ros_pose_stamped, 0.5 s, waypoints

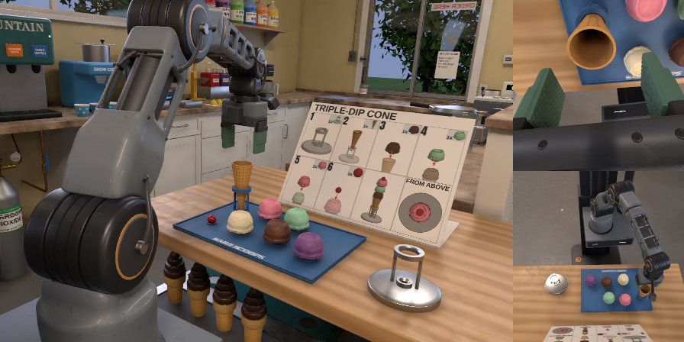R 565 135 178, 0 0 -100, 0 -100 0, 77. Base. Camera -215 -395 374, 82 51 -26, 54 -84 4
pose: {position: {x: 0.5649, y: 0.1351, z: 0.1781}, orientation: {x: 1.000, y: -0.002, z: -0.001, w: 0.000}}
gripper: {position: 0.0770}
base: {forward: 0.0000, left: 0.0000, turn_left: 0.000}

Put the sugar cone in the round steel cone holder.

pose: {position: {x: 0.5735, y: 0.1441, z: 0.1645}, orientation: {x: 1.000, y: -0.002, z: -0.001, w: 0.000}}
gripper: {position: 0.0800}
base: {forward: 0.0002, left: 0.0000, turn_left: 0.000}
